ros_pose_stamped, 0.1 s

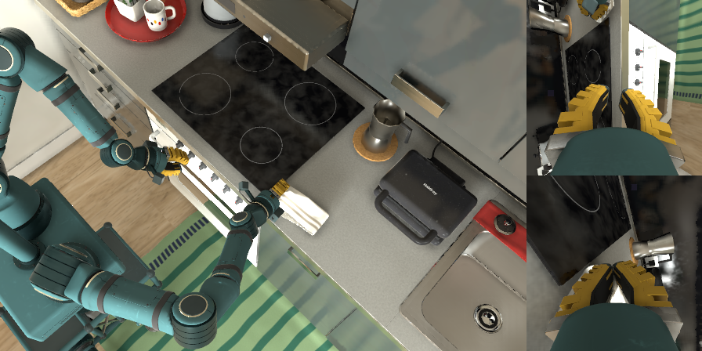R 667 -355 945, 95 13 -29, 31 -17 94, 0. L 478 -119 1027, 67 -38 -64, -64 16 -75, 18. Camera 170 -710 2226, 34 30 -89, 71 -71 3
right_pose: {position: {x: 0.6668, y: -0.3552, z: 0.9453}, orientation: {x: 0.588, y: 0.546, z: 0.489, w: 0.341}}
right_gripper: {position: 0.0003}
left_pose: {position: {x: 0.4780, y: -0.1186, z: 1.0275}, orientation: {x: -0.521, y: 0.742, z: -0.382, w: 0.180}}
left_gripper: {position: 0.0177}

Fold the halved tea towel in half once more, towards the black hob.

right_pose: {position: {x: 0.6681, y: -0.3611, z: 0.9590}, orientation: {x: 0.620, y: 0.510, z: 0.500, w: 0.323}}
right_gripper: {position: 0.0000}
left_gripper: {position: 0.0160}
